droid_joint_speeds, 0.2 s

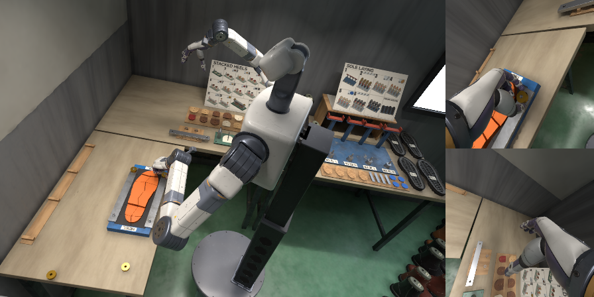R joints 72 62 -43 112 -112 94 -141, 538 -317 432, 0 0 -100, 100 0 0, 96, tips 15 -12 123, 21 106 124, 4 106 125, -13 107 122, -28 104 102. L joints 22 30 -61 115 5 -76 55, 438 61 51, 0 0 -100, -98 21 0, 16, tips 7 -25 125, 23 -68 125, 7 -44 71, -10 -41 63, -22 -40 56. Torso joints 815. Camera -39 786 1066, 22 -70 -68, -89 -43 16

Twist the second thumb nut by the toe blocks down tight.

[0.00, 0.00, 0.00, 0.00, 0.00, 0.00, 0.00, 0.00, 0.000, 0.000, 0.000, 0.000, 0.000, 0.000, 0.000, 0.000, 0.000, 0.000, 0.000, 0.000, 0.000, 0.000, 0.000, 0.00, 0.00, 0.00, 0.00, 0.00, 0.00, 0.00, 0.79, 0.018, 0.014, 0.000, -0.014, -0.016, 0.001, -0.003, 0.000, 0.007, 0.000, 0.001, 0.006, 0.000, 0.000, 0.000, 0.000]
